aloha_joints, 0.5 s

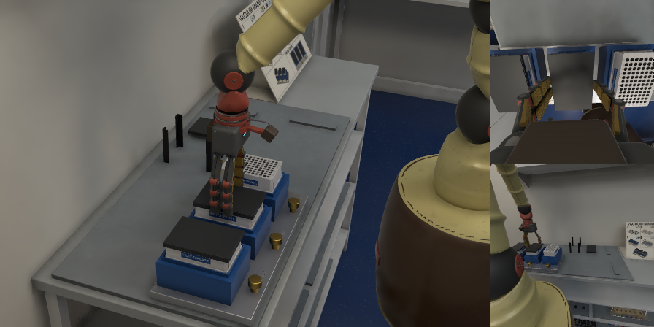R joints -8 7 32 98 0 42 23, 541 75 1004, 0 0 -100, -25 -97 0, 90. Torso joints 262. Base. Camera 443 1133 1752, 5 -84 -53, -100 -8 3
[-0.145, 0.130, 0.557, 1.714, -0.003, 0.739, 0.396, 0.68, 0.262, 0.000, 0.000, 0.000]

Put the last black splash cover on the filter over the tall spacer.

[-0.145, 0.130, 0.558, 1.715, -0.002, 0.738, 0.396, 0.76, 0.262, 0.000, 0.000, 0.000]
